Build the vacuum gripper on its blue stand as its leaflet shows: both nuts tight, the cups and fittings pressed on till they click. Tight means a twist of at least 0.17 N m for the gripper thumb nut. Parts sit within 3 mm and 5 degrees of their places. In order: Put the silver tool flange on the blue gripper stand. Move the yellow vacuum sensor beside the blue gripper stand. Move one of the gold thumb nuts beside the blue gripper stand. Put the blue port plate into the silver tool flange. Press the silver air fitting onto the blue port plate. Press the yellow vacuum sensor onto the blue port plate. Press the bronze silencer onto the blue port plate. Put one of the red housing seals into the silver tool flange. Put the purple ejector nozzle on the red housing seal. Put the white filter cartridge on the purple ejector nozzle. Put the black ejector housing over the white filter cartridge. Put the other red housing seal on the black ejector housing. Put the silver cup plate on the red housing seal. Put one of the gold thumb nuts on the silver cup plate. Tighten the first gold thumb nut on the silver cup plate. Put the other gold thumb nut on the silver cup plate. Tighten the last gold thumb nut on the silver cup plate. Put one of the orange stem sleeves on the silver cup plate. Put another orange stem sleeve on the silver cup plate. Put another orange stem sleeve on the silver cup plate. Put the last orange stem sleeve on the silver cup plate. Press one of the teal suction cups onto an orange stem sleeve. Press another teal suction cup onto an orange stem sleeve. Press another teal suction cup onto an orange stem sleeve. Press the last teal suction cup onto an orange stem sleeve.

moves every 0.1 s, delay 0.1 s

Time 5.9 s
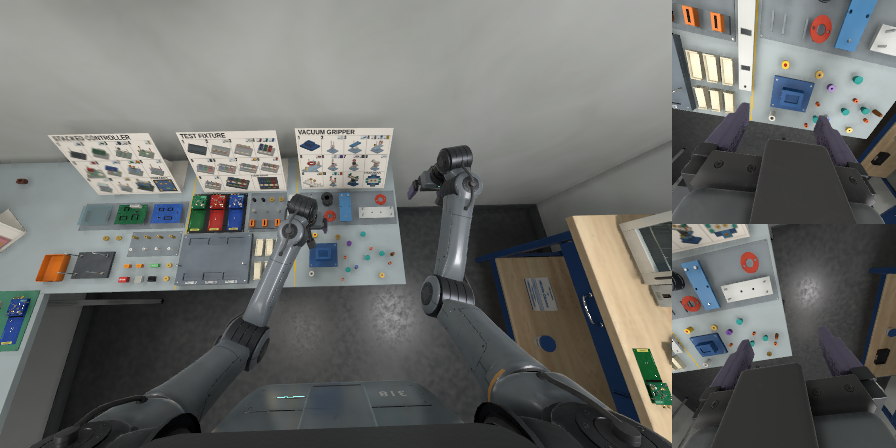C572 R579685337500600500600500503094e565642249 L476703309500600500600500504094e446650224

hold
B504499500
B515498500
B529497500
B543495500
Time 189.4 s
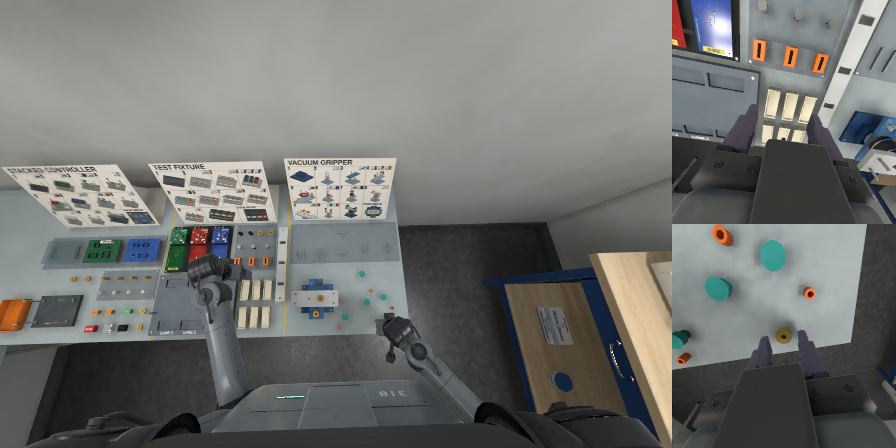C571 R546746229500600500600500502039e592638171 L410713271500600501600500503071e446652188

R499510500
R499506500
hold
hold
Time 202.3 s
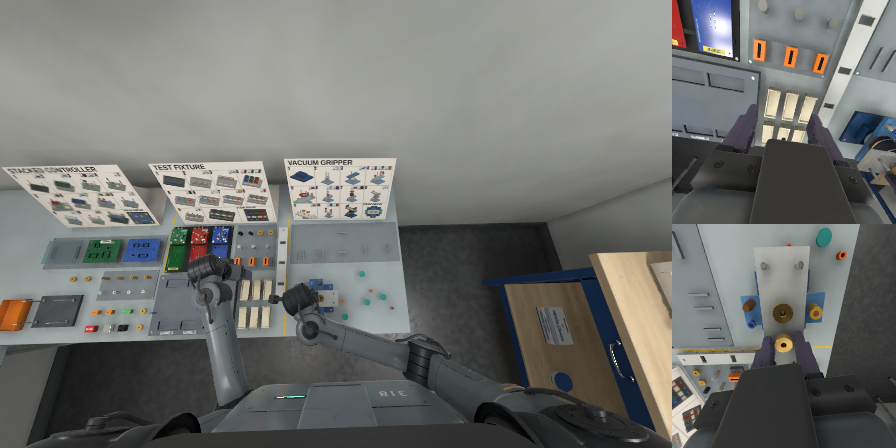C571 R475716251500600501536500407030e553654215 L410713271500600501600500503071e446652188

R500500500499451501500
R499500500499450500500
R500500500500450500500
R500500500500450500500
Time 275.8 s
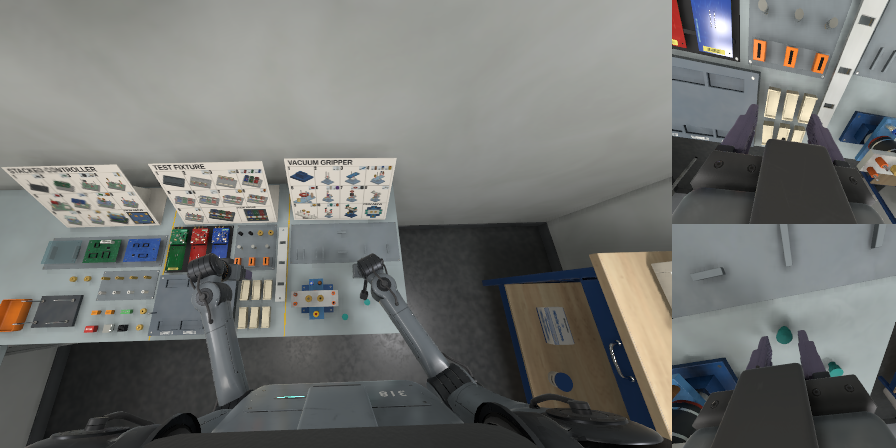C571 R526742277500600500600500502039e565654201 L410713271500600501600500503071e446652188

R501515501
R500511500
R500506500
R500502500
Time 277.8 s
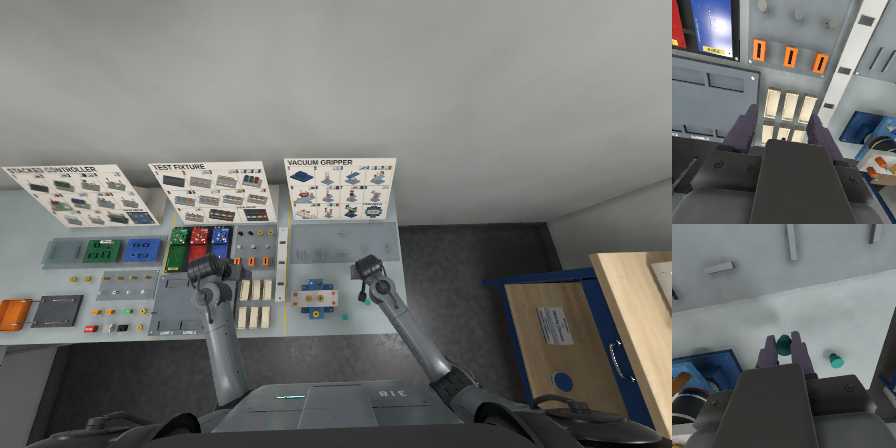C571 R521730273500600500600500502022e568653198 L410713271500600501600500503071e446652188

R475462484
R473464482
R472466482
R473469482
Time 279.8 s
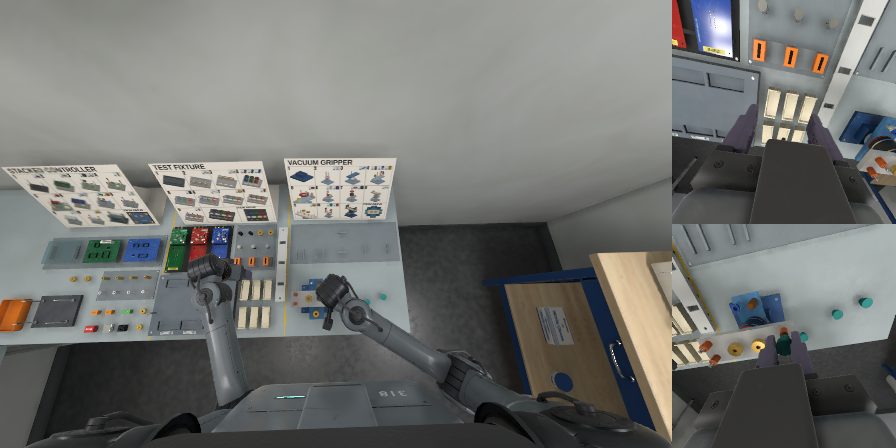C571 R496709257500600500600500502022e571654206 L410713271500600501600500503071e446652188

hold
hold
hold
R500503500
R500505500
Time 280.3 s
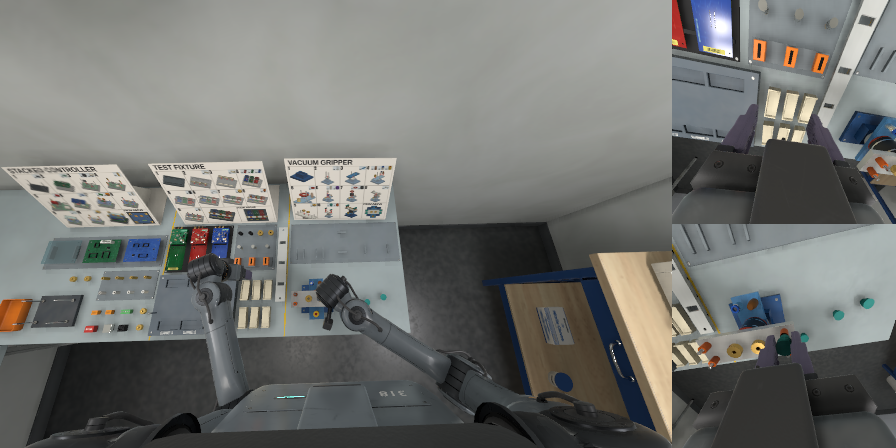C571 R496710257500600500600500502022e571654206 L410713271500600501600500503071e446652188

R500505500
R500504500
R500504499
hold
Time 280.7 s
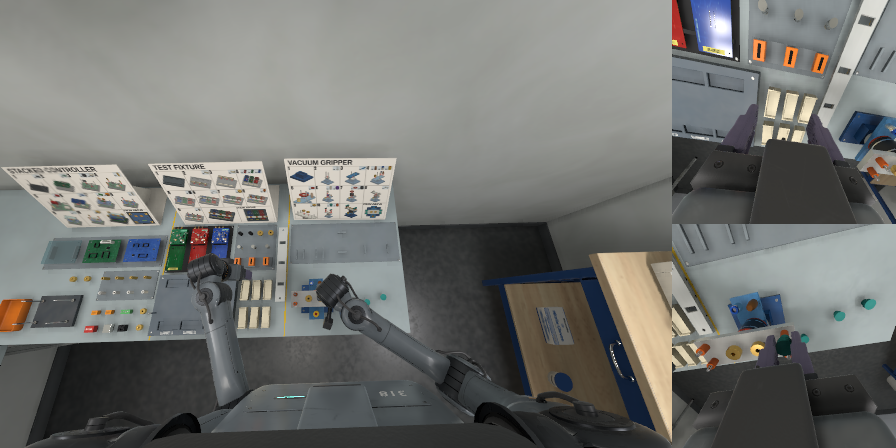C571 R496711257500600500600500502022e570654205 L410713272500600501600500503071e446652188

hold
R500502499
R500501499500500500515
R500501499500500500514
hold
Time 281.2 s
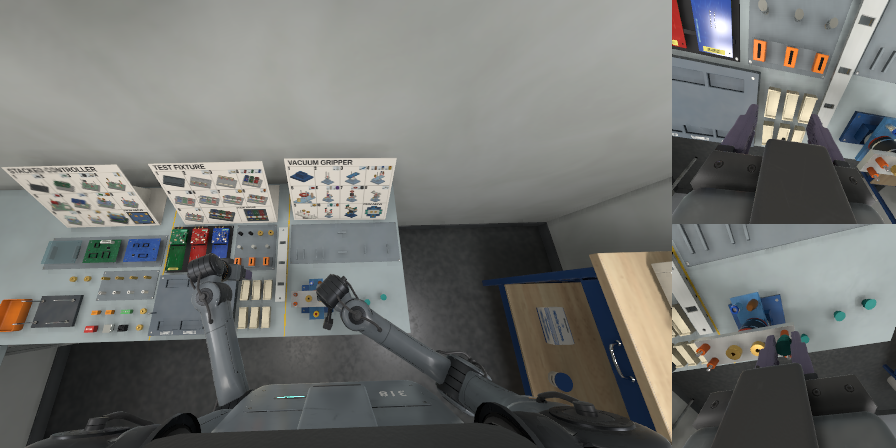C571 R496711257499600500600501502022e571654205 L410713271500600501600500503071e446652188

hold
hold
hold
R500498500
R500491500
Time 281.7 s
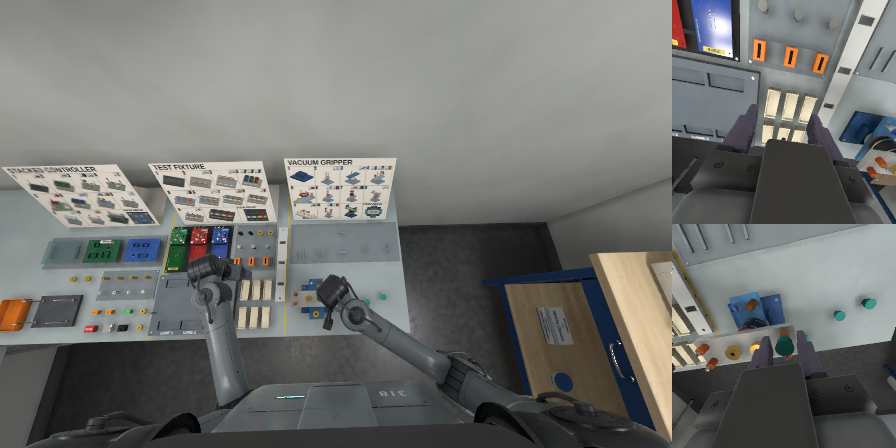C571 R496711257500600500600500502036e571654206 L410713271500600501600500503071e446652188

R502484501
R509481502
R517482502500500499503
R528493498
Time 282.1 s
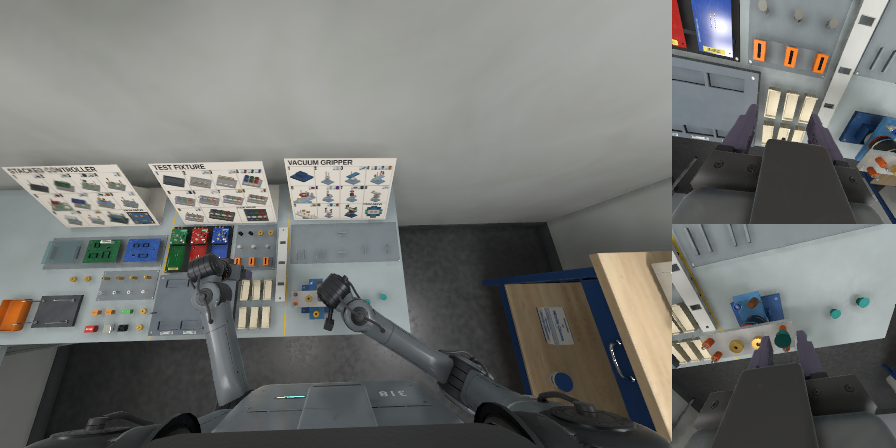C571 R500703258500600500600500502036e574653206 L410713271500600501600500503071e446652188

R536506495500500500500
R539520491
R537531489
R534538488
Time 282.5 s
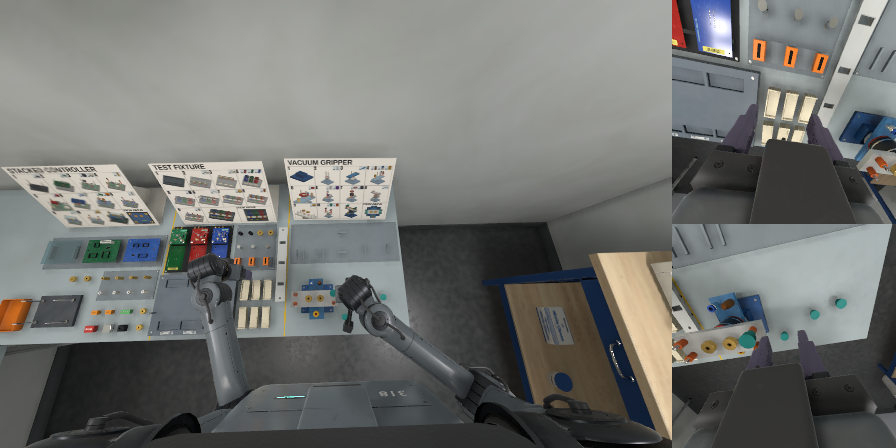C571 R514709255500600500600500502039e583650193 L410713271500600501600500503071e446652188

R530541488
R526543490
R521542492
R514536494
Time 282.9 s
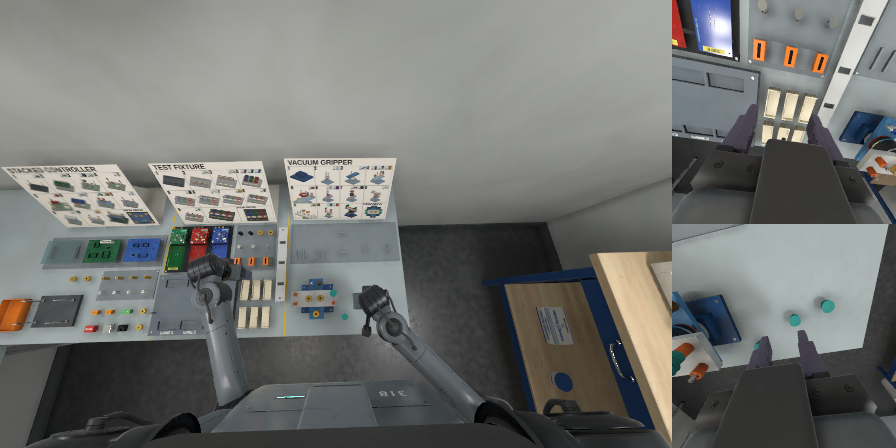C571 R527727250500600500600500502039e581647181 L410713271500600501600500503071e446652188

R508529497
R504522500
R502515501
R500507500
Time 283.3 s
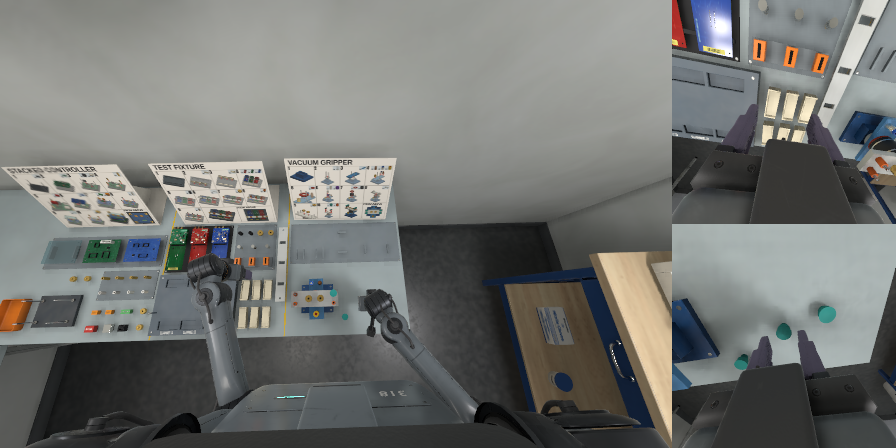C571 R530739249500600500600500502039e578647181 L410713271500600501600500503071e446652188

R499502500
hold
hold
R500508500
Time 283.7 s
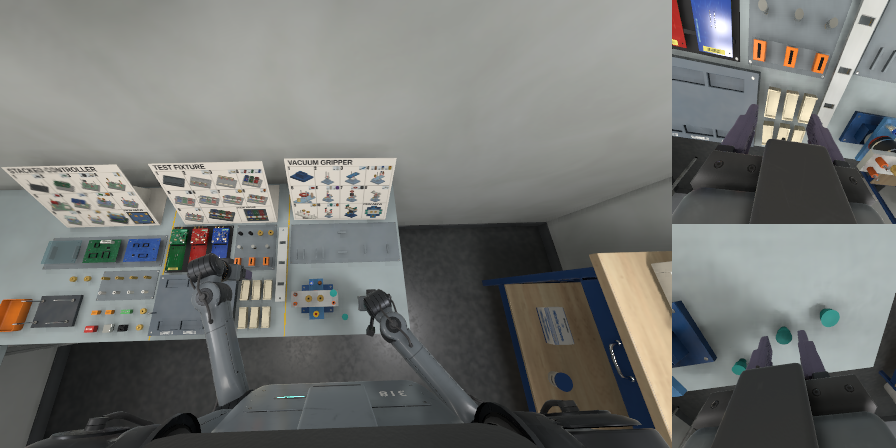C571 R530740249500600500600500502039e578647181 L410713271500600501600500503071e446652188

R500515500
R500515500
R500511500
R500506500
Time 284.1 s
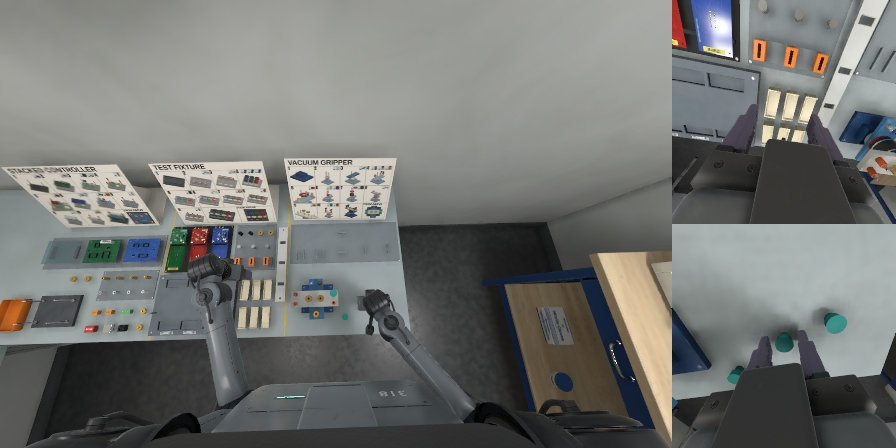C571 R530746249500600500600500502039e576648183 L410713271500600501600500503071e446652188

hold
hold
R500500500500500500473
hold
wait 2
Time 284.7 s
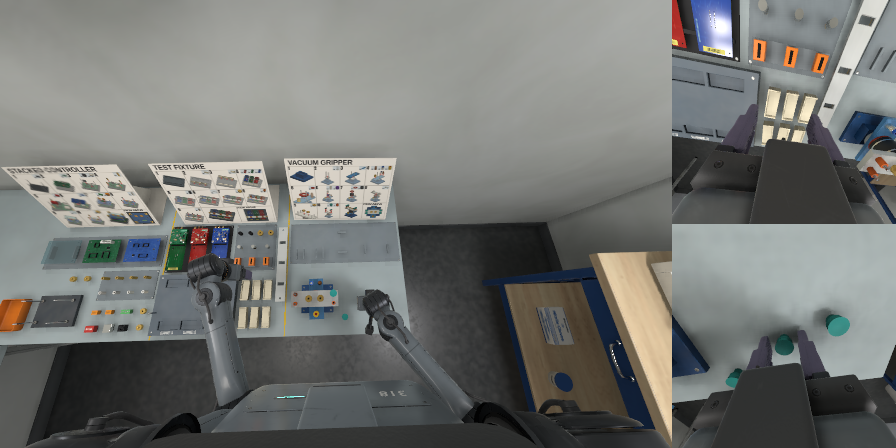C571 R530747249500600500600500502022e576649183 L410713271500600501600500503071e446652188

hold
hold
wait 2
R500494500
R499486499
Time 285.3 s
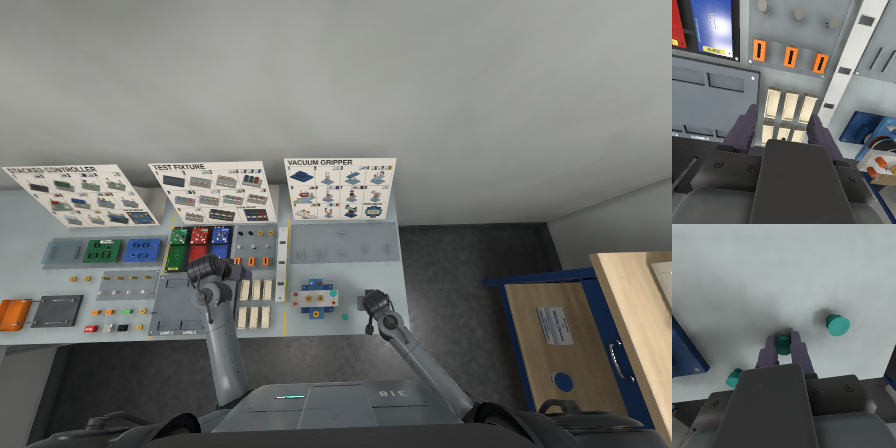C571 R530747249500600500600500502021e576648183 L410713271500600501600500503071e446652188

R496477499
R492470500
R485464501
R479460501
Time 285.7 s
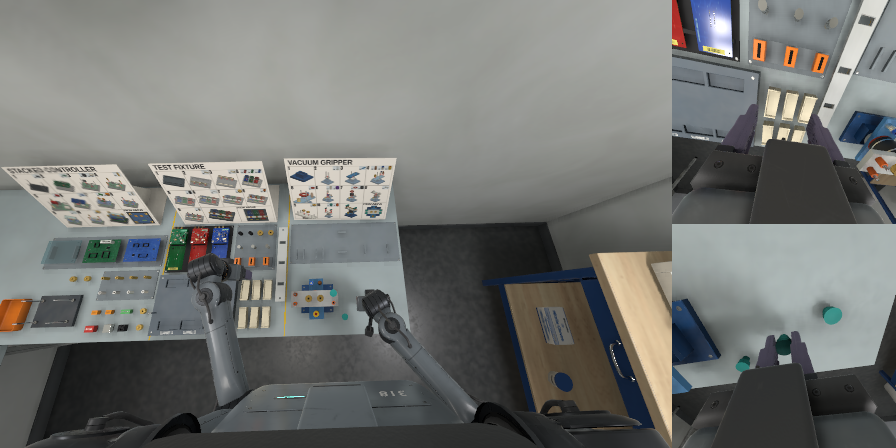C571 R527735249500600500600500502021e580647182 L410713271500600501600500503071e446652188

R475460501
R472461501
R470461501
R470462500
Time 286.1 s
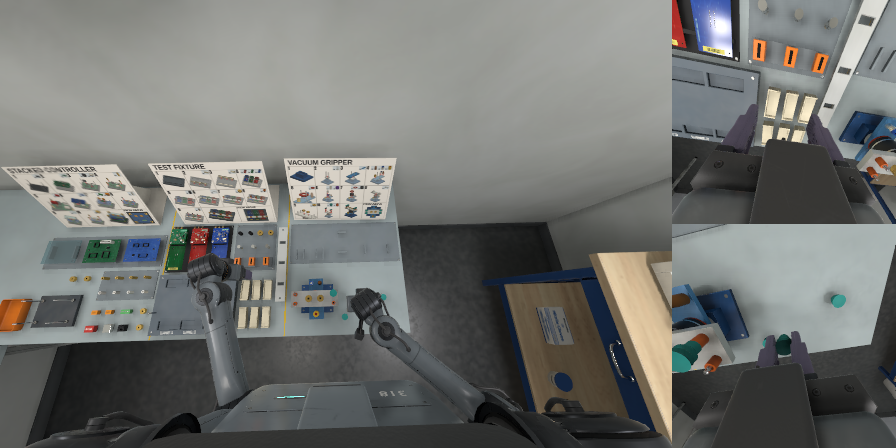C571 R516717249500600501600500502021e585649194 L410713271500600501600500503071e446652188

R469466499
R470472499
R472480499
R475489499
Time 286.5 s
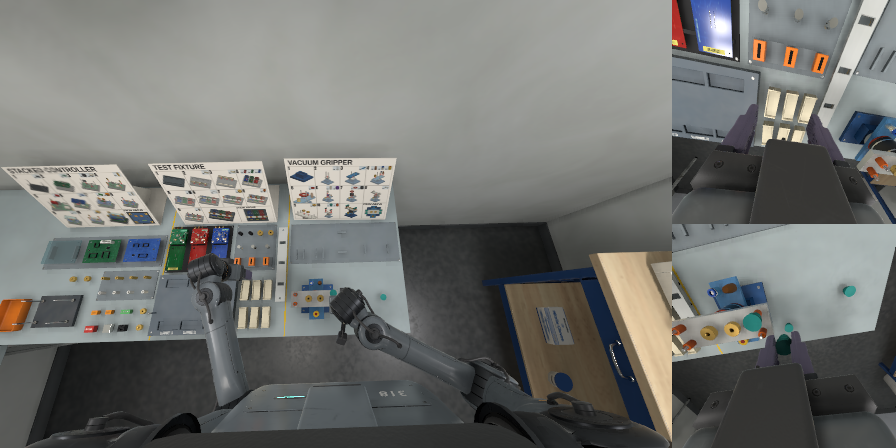C571 R501703249500600500600500502021e581652207 L410713271500600501600500503071e446652188

R484502500
R493513500
R499514500
R500510500
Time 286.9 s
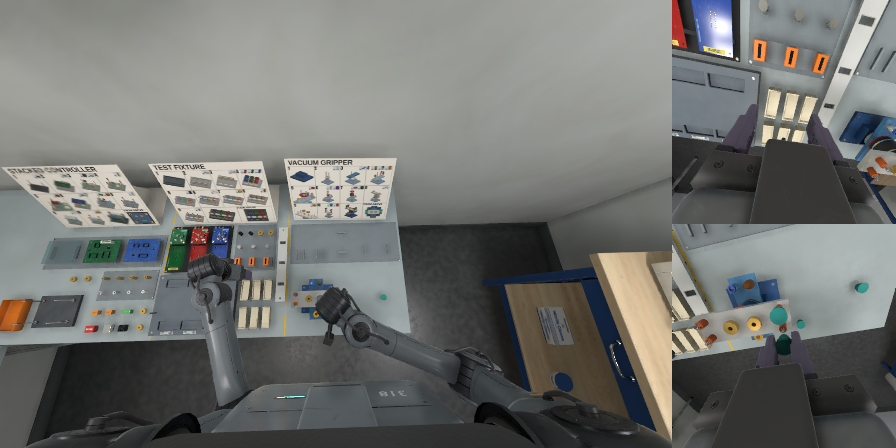C571 R497705249500600500600500502021e577653208 L410713271500600501600500503071e446652188

hold
R500501500
hold
hold
R500502500
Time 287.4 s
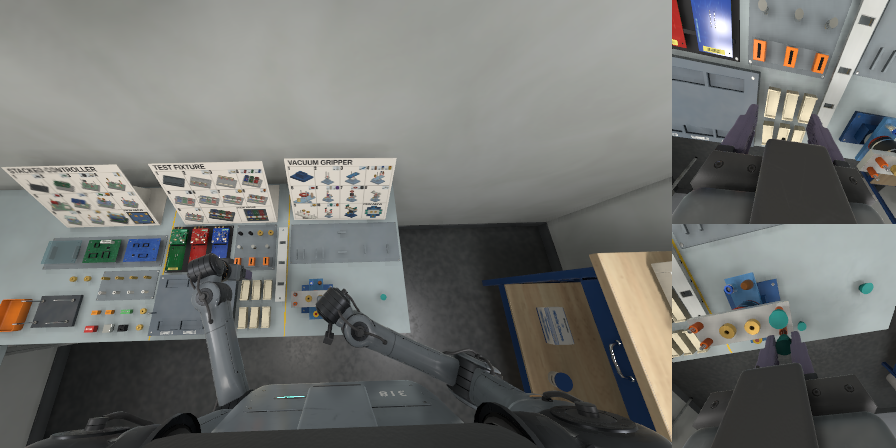C571 R497707249500600500600500502021e576653207 L410713271500600501600500503071e446652188

R499503501
R499504500
R499504500
R500504500
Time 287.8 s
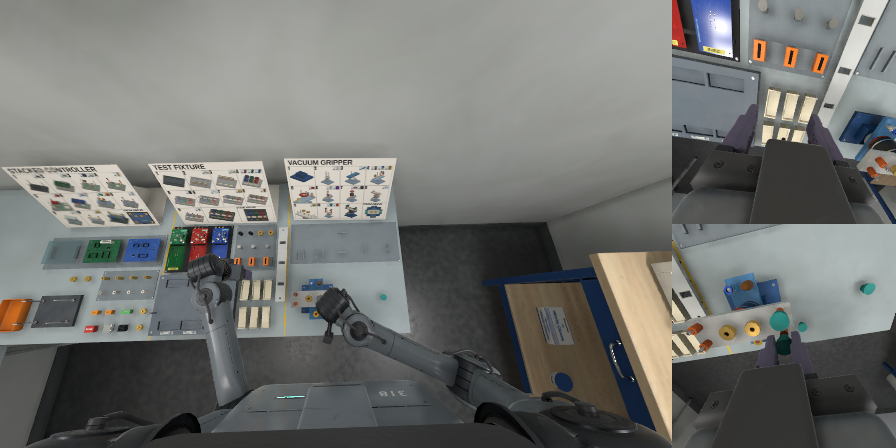C571 R497709249500600500600500502021e576653207 L410713271500600501600500503071e446652188

R500503500
hold
R500502500
hold
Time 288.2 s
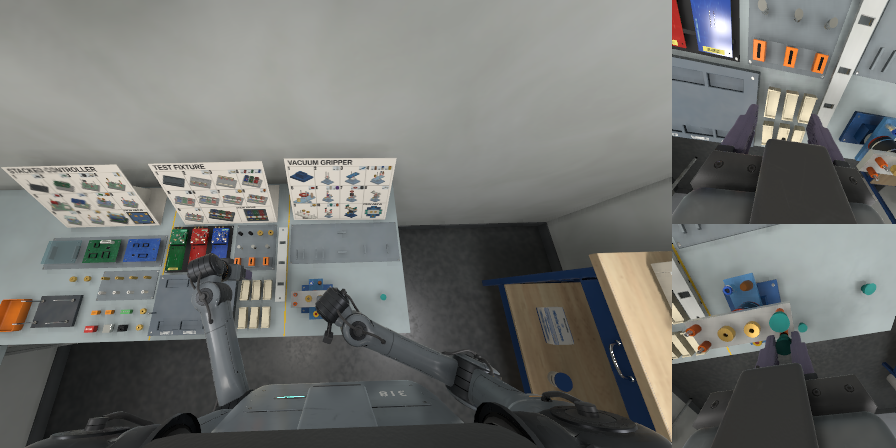C571 R497710249500600500600500502021e576653206 L410713271500600501600500503071e446652188

hold
R500502500
R500505500
R500505500
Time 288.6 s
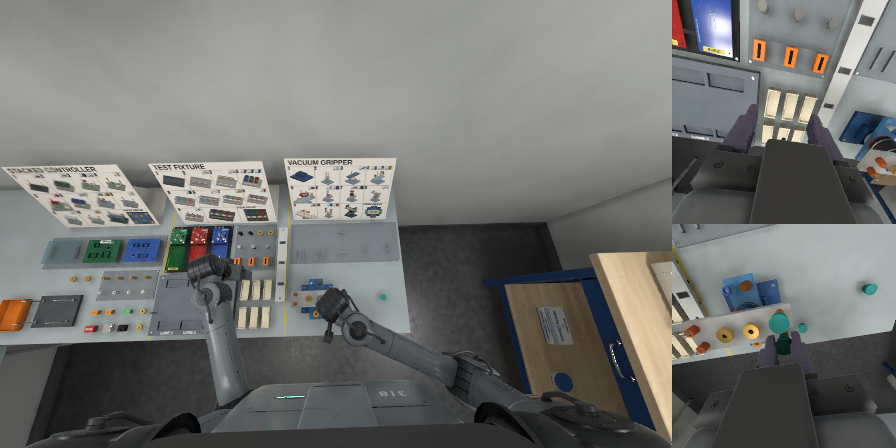C571 R497711249500600500600500502021e576653206 L410713271500600501600500503071e446652188

R500505500
R500504500
hold
hold
R500502500
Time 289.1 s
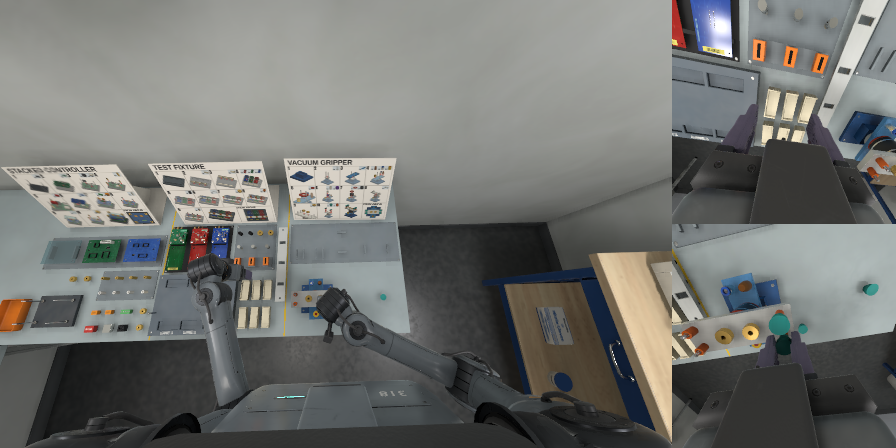C571 R497711249500600500600500502021e575653206 L410713271500600501600500503071e446652188

R500501500500500500514
hold
hold
hold
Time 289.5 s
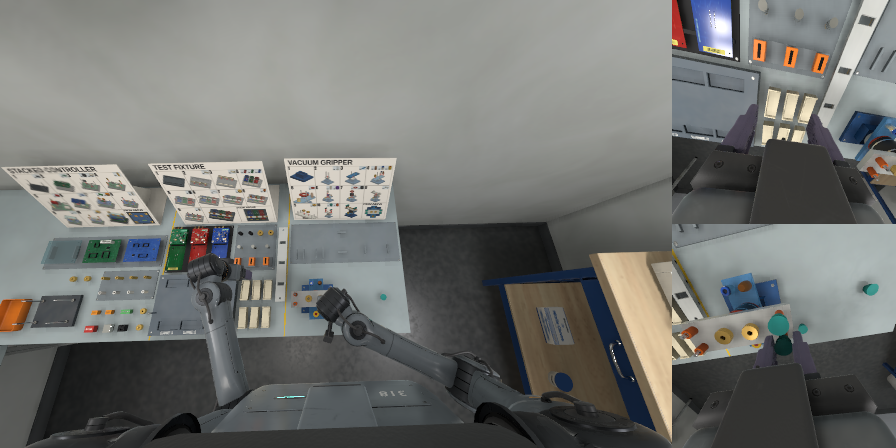C571 R497711249500600500600500502035e575653206 L410713271500600501600500503071e446652188

R499498500
R499490500
R500482499
R504478497500498500500
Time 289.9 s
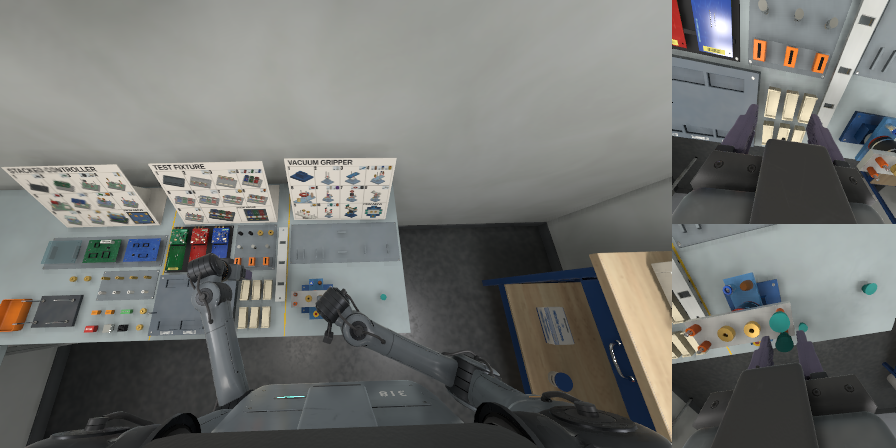C571 R497706249500600500600500503035e576653207 L410713271500600501600500503071e446652188

R507478492500497500503
R512485484500496500500
R516497478500496500500
R517515476500495500500
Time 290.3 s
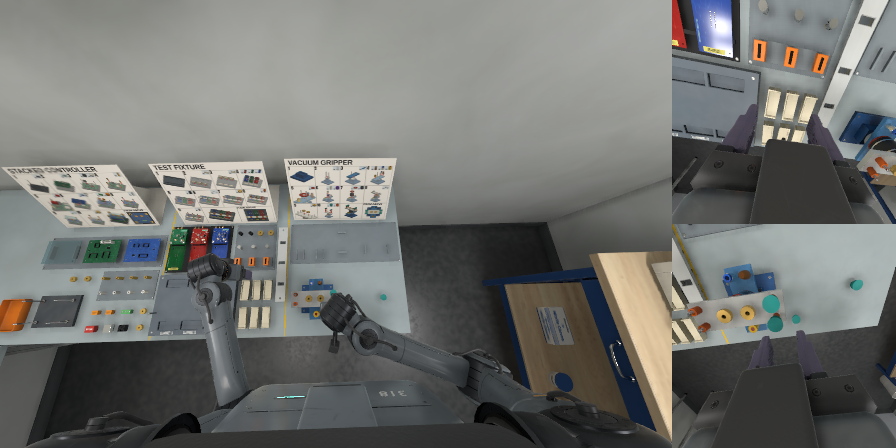C571 R502701242499600500600500508035e584651207 L410713271500600501600500503071e446652188

R516531478500494500500
R512543483500493500500
R509549488500492500500
R505550492500492500500
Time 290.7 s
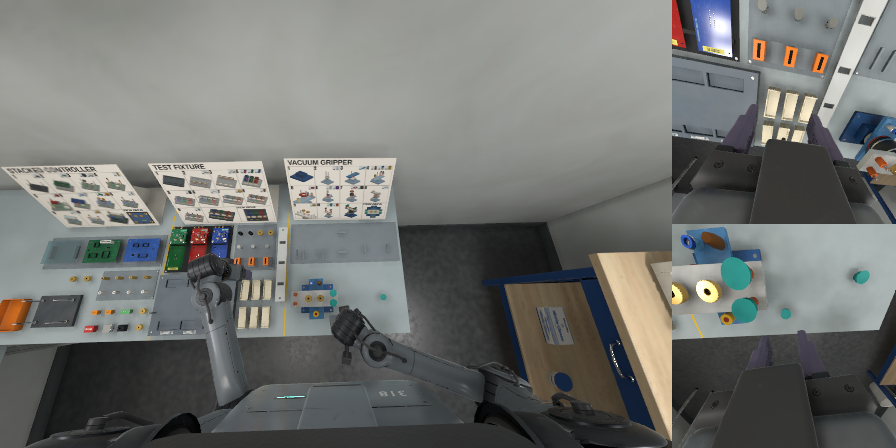C571 R507718235500600500598500519038e589649199 L410713271500600501600500503071e446652188

R502547494500493500500
R500539497500495500500
R500531499500496500500
R501523501500497500500
